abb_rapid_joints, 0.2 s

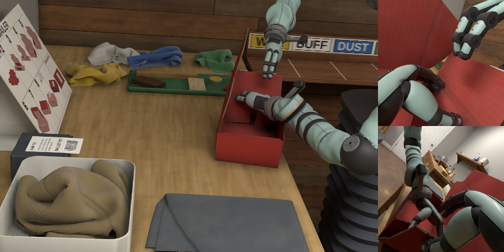R joints 84 86 -106 131 -9 8 78, 367 -148 143, 11 34 -93, 29 89 36, 53, tips 12 6 104, 18 72 105, 4 71 105. L joints 38 23 -65 99 -4 -23 124, 399 -142 70, -10 -91 -40, -98 17 -14, 56, tips 13 -6 105, 18 -74 106, 4 -75 105. Torso joints 260. Base. Camera 615 1386 645, -2 -92 -40, -100 -1 7
T_ROB_R: MoveAbsJ [84.5,85.5,-106.3,130.5,-9.4,7.5,77.8], vmax, fine, tool0;
T_ROB_R: g_MoveTo 52.9;
T_ROB_R: Set_thumb [12.2,6.0,104.3];
T_ROB_R: Set_index [18.3,71.6,105.2];
T_ROB_R: Set_middle [3.7,71.5,105.0];
T_ROB_L: MoveAbsJ [38.0,22.7,-65.3,99.3,-4.4,-23.4,124.2], vmax, fine, tool0;
T_ROB_L: g_MoveTo 56.1;
T_ROB_L: Set_thumb [13.4,-5.8,104.9];
T_ROB_L: Set_index [17.9,-74.1,105.5];
T_ROB_L: Set_middle [4.5,-74.7,104.7];
Set_torso [260.0];
Set_base [0.0,0.0,0.0];

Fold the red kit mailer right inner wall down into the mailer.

T_ROB_R: MoveAbsJ [88.2,84.3,-109.3,130.6,-9.8,6.9,79.2], vmax, fine, tool0;
T_ROB_R: g_MoveTo 39.2;
T_ROB_R: Set_thumb [12.6,8.3,104.5];
T_ROB_R: Set_index [18.2,71.7,105.2];
T_ROB_R: Set_middle [3.2,71.2,105.6];
T_ROB_L: MoveAbsJ [37.5,22.4,-65.1,98.9,-4.9,-22.8,124.2], vmax, fine, tool0;
T_ROB_L: g_MoveTo 56.0;
T_ROB_L: Set_thumb [12.3,-5.8,104.7];
T_ROB_L: Set_index [17.8,-74.3,105.5];
T_ROB_L: Set_middle [3.0,-74.4,104.8];
Set_base [0.0,0.1,0.0];
